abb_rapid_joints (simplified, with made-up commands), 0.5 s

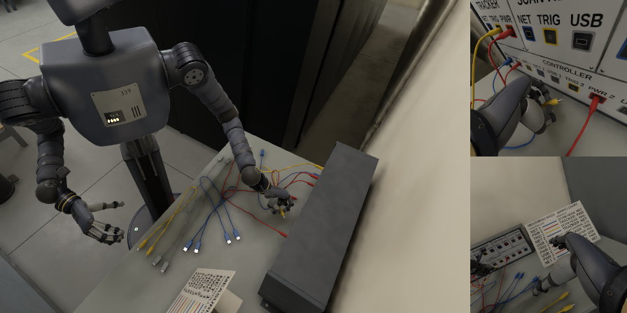R joints -43 8 9 138 74 -43 -2, 314 -115 242, 22 86 -46, 97 -14 20, 96, tips 15 -12 123, 21 106 124, 4 106 125, -13 107 122, -28 104 102. L joints -12 29 -5 103 -16 -70 114, 444 427 53, 46 -5 -89, -10 -100 0, 0, tips 18 -35 106, 21 -56 108, 6 -44 64, -10 -41 57, -22 -41 52. Torso joints 882. Base. Camera 777 26 979, -56 30 -77, 44 90 3
T_ROB_R: MoveAbsJ [-42.9,7.6,8.6,137.5,73.8,-43.1,-2.3], v10, fine, tool0;
T_ROB_R: g_MoveTo 96.0;
T_ROB_R: Set_thumb [15.0,-12.1,123.0];
T_ROB_R: Set_index [21.1,105.7,124.2];
T_ROB_R: Set_middle [4.0,106.4,125.3];
T_ROB_R: Set_ring [-12.5,106.8,121.6];
T_ROB_R: Set_little [-28.2,104.4,102.2];
T_ROB_L: MoveAbsJ [-12.3,28.7,-5.2,103.1,-15.7,-69.6,113.5], v10, fine, tool0;
T_ROB_L: g_MoveTo 0.0;
T_ROB_L: Set_thumb [18.2,-35.1,106.1];
T_ROB_L: Set_index [20.8,-56.0,108.3];
T_ROB_L: Set_middle [6.3,-44.0,63.6];
T_ROB_L: Set_ring [-9.7,-41.4,56.8];
T_ROB_L: Set_little [-21.5,-40.8,51.6];
Set_torso [881.8];
Set_base [0.0,0.0,0.0];

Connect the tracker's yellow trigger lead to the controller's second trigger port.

T_ROB_R: MoveAbsJ [-42.9,7.5,8.5,137.7,73.5,-43.2,-2.0], v10, fine, tool0;
T_ROB_R: Set_thumb [14.9,-12.0,123.1];
T_ROB_R: Set_index [21.1,105.6,124.3];
T_ROB_R: Set_middle [3.9,106.3,125.3];
T_ROB_R: Set_ring [-12.6,106.7,121.6];
T_ROB_R: Set_little [-28.2,104.3,102.2];
T_ROB_L: MoveAbsJ [-3.0,13.2,-6.0,97.8,-32.6,-90.5,128.9], v150, fine, tool0;
T_ROB_L: Set_thumb [21.2,-58.4,90.9];
T_ROB_L: Set_index [23.6,-33.7,91.1];
T_ROB_L: Set_middle [6.3,-44.7,63.3];
T_ROB_L: Set_ring [-9.8,-43.7,55.3];
T_ROB_L: Set_little [-21.2,-41.0,51.2];
